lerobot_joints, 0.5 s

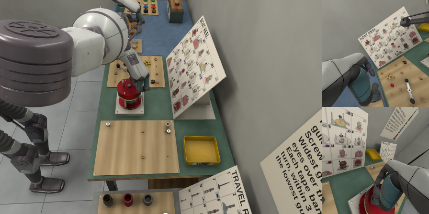R joints 92 18 -110 97 57 -98 144, 643 -9 105, 1 1 -100, 53 -85 0, 0, tips 24 43 132, 27 72 134, 9 55 87. L joints 60 68 -65 121 42 -65 58, 606 304 189, 0 0 -100, -100 0 0, 13, tips 24 -35 134, 26 -81 135, 9 -54 93. Torso joints 559. Base. Camera 643 -604 728, 11 62 -78, 99 -7 8
{"right_j1.pos": 91.7, "right_j2.pos": 17.5, "right_j3.pos": -110.3, "right_j4.pos": 96.6, "right_j5.pos": 56.7, "right_j6.pos": -98.0, "right_j7.pos": 143.5, "right_grip.pos": 0, "right_thumb_x.pos": 23.8, "right_thumb_y.pos": 42.7, "right_thumb_z.pos": 132.0, "right_index_x.pos": 27.1, "right_index_y.pos": 71.7, "right_index_z.pos": 134.0, "right_middle_x.pos": 9.0, "right_middle_y.pos": 54.5, "right_middle_z.pos": 87.2, "left_j1.pos": 59.7, "left_j2.pos": 68.1, "left_j3.pos": -64.7, "left_j4.pos": 121.0, "left_j5.pos": 41.6, "left_j6.pos": -64.6, "left_j7.pos": 57.9, "left_grip.pos": 11, "left_thumb_x.pos": 23.8, "left_thumb_y.pos": -34.6, "left_thumb_z.pos": 133.5, "left_index_x.pos": 26.0, "left_index_y.pos": -81.5, "left_index_z.pos": 135.4, "left_middle_x.pos": 8.8, "left_middle_y.pos": -54.3, "left_middle_z.pos": 92.6, "t1.pos": 559.1, "forward.pos": 0.0, "left.pos": 0.0, "turn_left.pos": 0.0}

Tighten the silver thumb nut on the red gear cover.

{"right_j1.pos": 87.3, "right_j2.pos": 13.7, "right_j3.pos": -103.5, "right_j4.pos": 86.1, "right_j5.pos": 67.8, "right_j6.pos": -108.5, "right_j7.pos": 162.2, "right_grip.pos": 1, "right_thumb_x.pos": 23.7, "right_thumb_y.pos": 41.4, "right_thumb_z.pos": 132.5, "right_index_x.pos": 26.6, "right_index_y.pos": 72.8, "right_index_z.pos": 134.3, "right_middle_x.pos": 9.1, "right_middle_y.pos": 54.5, "right_middle_z.pos": 88.0, "left_j1.pos": 59.5, "left_j2.pos": 68.1, "left_j3.pos": -64.8, "left_j4.pos": 120.9, "left_j5.pos": 41.6, "left_j6.pos": -64.4, "left_j7.pos": 57.8, "left_grip.pos": 11, "left_thumb_x.pos": 23.6, "left_thumb_y.pos": -33.9, "left_thumb_z.pos": 133.4, "left_index_x.pos": 25.5, "left_index_y.pos": -82.0, "left_index_z.pos": 135.2, "left_middle_x.pos": 8.8, "left_middle_y.pos": -54.3, "left_middle_z.pos": 91.8, "t1.pos": 559.5, "forward.pos": 0.0, "left.pos": -0.1, "turn_left.pos": 0.0}
